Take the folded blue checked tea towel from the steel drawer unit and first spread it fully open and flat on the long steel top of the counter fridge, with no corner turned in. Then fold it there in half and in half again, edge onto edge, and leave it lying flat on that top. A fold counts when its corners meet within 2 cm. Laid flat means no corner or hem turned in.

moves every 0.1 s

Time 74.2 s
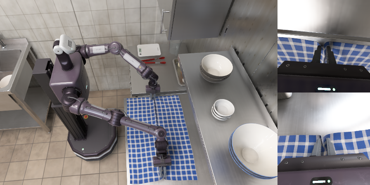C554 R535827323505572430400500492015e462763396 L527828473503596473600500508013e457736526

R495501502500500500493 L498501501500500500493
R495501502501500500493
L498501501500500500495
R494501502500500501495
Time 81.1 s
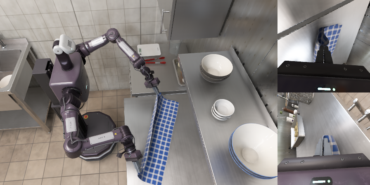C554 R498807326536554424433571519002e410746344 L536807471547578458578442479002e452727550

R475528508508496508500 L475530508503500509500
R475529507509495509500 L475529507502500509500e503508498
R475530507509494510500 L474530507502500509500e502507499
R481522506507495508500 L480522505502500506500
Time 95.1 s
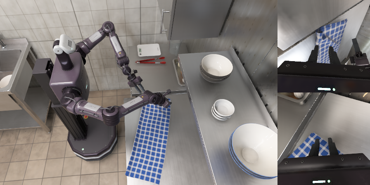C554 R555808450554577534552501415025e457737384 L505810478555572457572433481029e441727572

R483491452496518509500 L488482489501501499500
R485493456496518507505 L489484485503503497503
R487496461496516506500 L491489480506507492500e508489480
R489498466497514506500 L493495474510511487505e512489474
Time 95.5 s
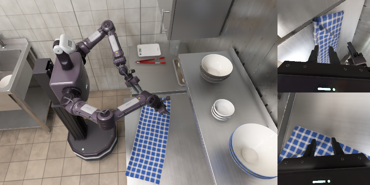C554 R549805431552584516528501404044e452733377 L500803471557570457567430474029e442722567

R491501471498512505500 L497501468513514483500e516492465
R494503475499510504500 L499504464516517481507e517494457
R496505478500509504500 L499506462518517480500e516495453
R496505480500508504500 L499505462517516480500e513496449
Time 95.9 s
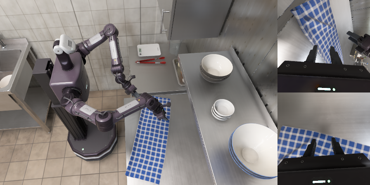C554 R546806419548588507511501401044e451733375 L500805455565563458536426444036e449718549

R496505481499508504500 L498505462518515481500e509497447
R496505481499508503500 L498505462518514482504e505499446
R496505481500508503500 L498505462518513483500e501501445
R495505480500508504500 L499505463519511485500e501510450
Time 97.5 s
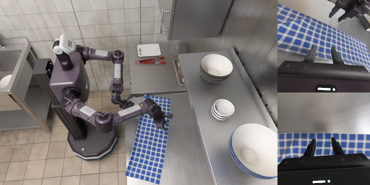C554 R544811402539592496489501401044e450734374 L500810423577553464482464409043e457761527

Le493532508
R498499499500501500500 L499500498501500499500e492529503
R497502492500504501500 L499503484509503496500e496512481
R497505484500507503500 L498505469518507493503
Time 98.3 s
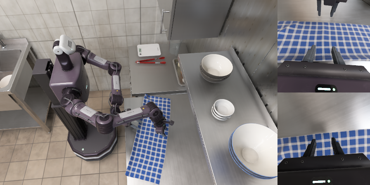C554 R543814392534594492476500403044e451735374 L500814406579556474469499405046e451769505

R498497503 L499498503
hold
R499499500
hold
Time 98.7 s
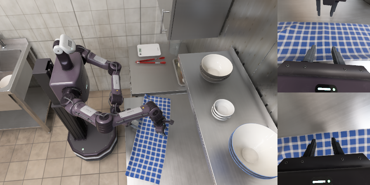C554 R543814393534594492476500403044e451735374 L500813406579556474468500405046e451769505

hold
hold
hold
hold
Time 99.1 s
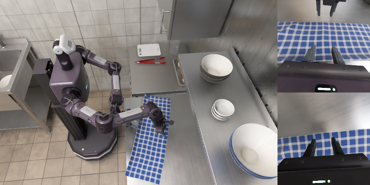C554 R543814393534594492476500403044e451735374 L500813406579556474468500405046e452769505

hold
L498499501
R499498502 L498499502
hold
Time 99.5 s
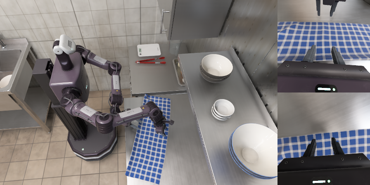C554 R543814393534594492476500403044e451735374 L500813406579556474468500405046e452769505

hold
hold
R498508501 L499507499
R498517501 L499515498
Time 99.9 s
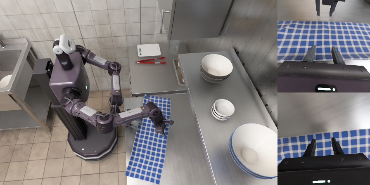C554 R543815394534594492476500403044e451736374 L500815406579556474468500405046e451769505

R498521501 L499518497
R498520501 L499518498
R498517502 L499516499e497505496
R498514502e504505505 L498513499e496510498
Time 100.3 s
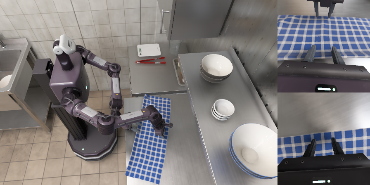C554 R543825394534594492476500403044e452740374 L500824404579556474469500405046e450770503

R498511501 L498511500e496510499
R499507501500500500500 L499508501e497507500
R498504501 L499504501e498503499
hold
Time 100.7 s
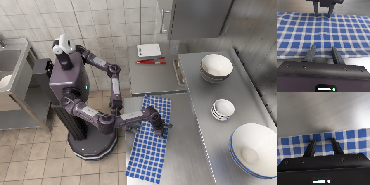C554 R543828394534594492476500403044e452740375 L500826404579556474469500405046e449773504

R499502500
L499502501500500501500
hold
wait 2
R499503500500500500490 L499502501501500500490
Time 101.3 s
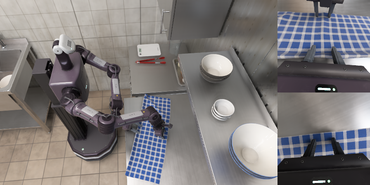C554 R543828394534594492476500403044e452740375 L500826404579556474469499405046e449774504

R499503500500500500490 L499503501501500500490e499504500
R499503500500500500490 L499503501500501501490
L499502501500500501490
R499503500500500501490 L499502501501500501490
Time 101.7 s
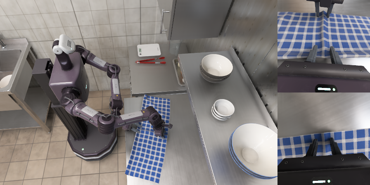C554 R543828394534594492476500403035e452741375 L500826404579556474469499405036e449775504

R498503500500500501490 L499503501501500501490
R498503500500500500490 L499503501500500500490
R499502500500500500490 L499502501500500500490
R499503501499500500490 L499502501501501501490
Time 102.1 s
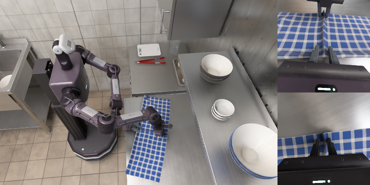C554 R543828394534594492476500403019e452741375 L500826404579555474469499405026e449774504

R499503501499500500490 L499503501500501501490
R498502501500500500492 L499503502500500501490
R498503500500500500495 L499502501501500501490
L499502501501500501492
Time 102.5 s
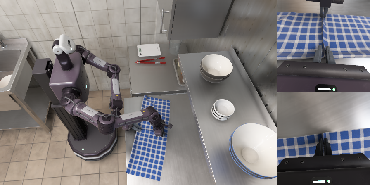C554 R543828394534594491476500403002e452741375 L500826404579556474469500405011e449775504

L499503501500500501494
R499503500500500501500
L499503502
hold
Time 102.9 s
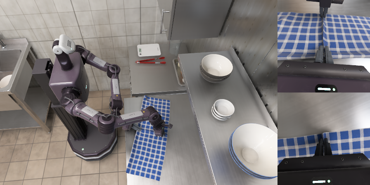C554 R543828394534594492476500403002e453741375 L500826404579556474469499405004e449775504

hold
L499503502501500501490
hold
hold
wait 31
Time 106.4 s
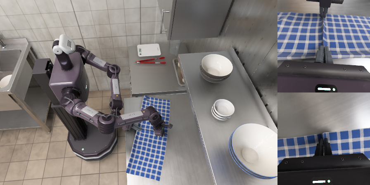C554 R543828394534594492476500403002e453741375 L500826404579556474469499405003e449775504

R500492501 L500493503
R500482503 L501483503
R501475504 L501477503500500500500
R500475504 L500478504
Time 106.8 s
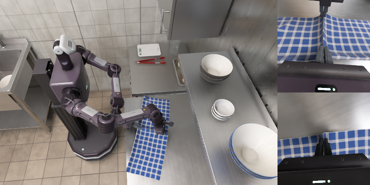C554 R544820395533594492476500403002e452738375 L501820405578557474469500405003e450774505

R499484503 L499485503
hold
hold
hold
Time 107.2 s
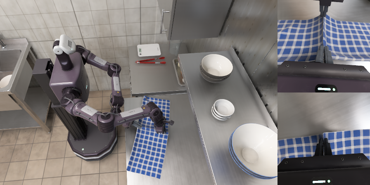C554 R544818395533594492476500403002e452737375 L501817405578556474469500405003e450774506

hold
hold
R502482503505501498500 L502482505497501501500
R506465505511503497500 L506465509494503501500
R507457506513504496500 L509458513494503501500
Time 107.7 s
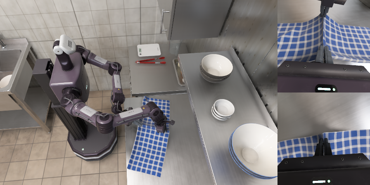C554 R545811396535594499474508404002e450735373 L503810407577556470467495406003e452772510

R507457506513504495500 L509458514496504501500
R507457505513505495500 L510457514498506501500
R508456505514507495500 L512455515499506500500
R509455507514508494500 L513455516500507500500
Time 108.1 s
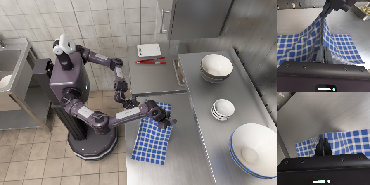C554 R549792398543589514467530410002e447732370 L508790413574555462459491409003e455769518

R509455507514507494500 L514455517501507500500
R509456508513507494500 L514455519502507499500
R510457509512508494500e498491502 L515457520503508498500
R510458510511508494500 L517459522505509498500
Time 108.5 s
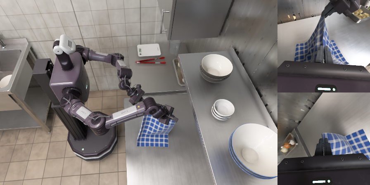C554 R554772401553581526461551423002e444728368 L515771421570556455449495414003e457761523

R510459511510509493500 L518460523507509497500
R512461512510510493500 L519461524507510495500e502478511
R512463512510509494500 L520463525507510495500e501479511
R512467514508509494500 L521467527508510494500
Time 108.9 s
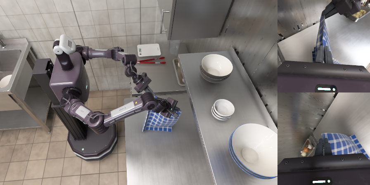C554 R560755406564571530457565438002e444726370 L524754431566557451437507423003e458750528

R513472516507510494500 L521471527508510493500
R514478518506510495500 L523477529507510493500
R514483519505509496500 L524482530507510493500
R515489520504509496500 L525488531507509492500
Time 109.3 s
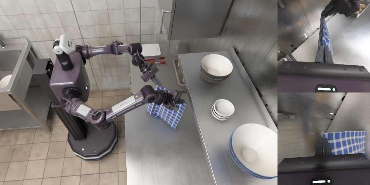C554 R566745413573563526454574451002e447724374 L535744443564556448427523435003e458743535

R516493522503509496500 L525494531508509491500
R516496523503509497500 L525496531508509490500
R516497523503508497500 L525497532508509489500
R516497523502508496500 L526499532508508489500
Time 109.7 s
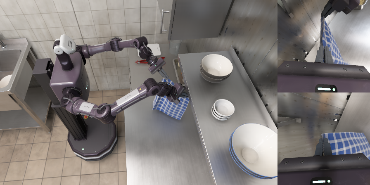C554 R575743423579558519451578462002e453724383 L547742457565553445424542450003e456741542

R514498522502508496500 L524498530508507489500
R508498514502505497500 L513498519505504493500
L502498507
hold
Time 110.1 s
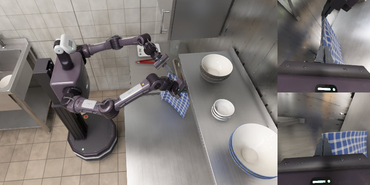C554 R579743429582555514452581467002e456724389 L555742466567550445426553458003e456740545

L497499499
hold
hold
hold
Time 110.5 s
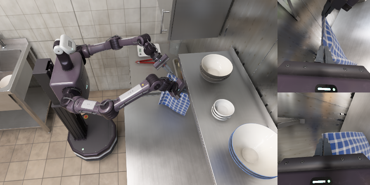C554 R579743429582555514452581467002e456724389 L555742465567550445426553458003e456740545

hold
hold
hold
hold
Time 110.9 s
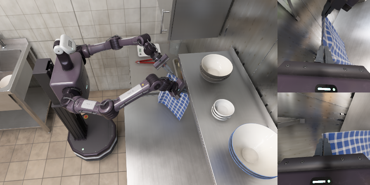C554 R579743429582555514452581467002e456724389 L555742465567550445426553458003e456740545

hold
hold
hold
hold
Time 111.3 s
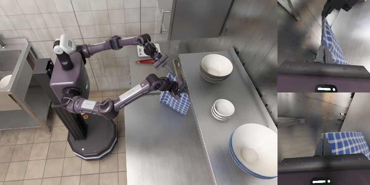C554 R579743429582555514452581467002e456724389 L555742465567550445426553458003e456740545

hold
hold
hold
hold
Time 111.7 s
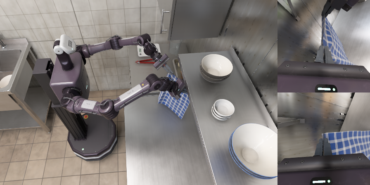C554 R579743429582555514452581467002e456724389 L555742465567550445426553458003e456740545

hold
hold
hold
hold
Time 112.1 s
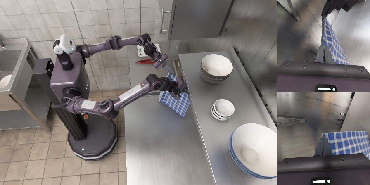C554 R579743429582555514452581467002e456724389 L555742465567550445426553458003e456740545

hold
hold
hold
hold
